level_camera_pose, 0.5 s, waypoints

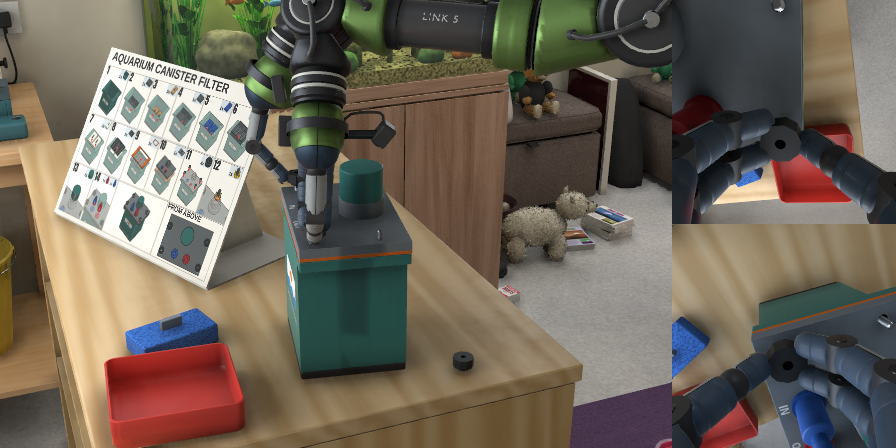R -62 457 1214, 12 99 -5, 99 -12 0, 14, tips 0 -16 144, 12 15 146, -12 16 145. L -32 459 1040, -5 99 11, 1 12 -99, 14, tips 0 16 144, 12 -15 145, -12 -14 145. Base. Camera 672, -1 40 92, 100 2 0
R485614554512599495599488500014t500500500i500500500m500500500 L492615510495599511501512401014t500500500i500500500m500500500 B500500500

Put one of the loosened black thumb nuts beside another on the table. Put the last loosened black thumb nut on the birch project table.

R485611554513599495599487500000t500517493i500486494m500488495 L492612511495599511501511401000t500487495i500510496m500509496
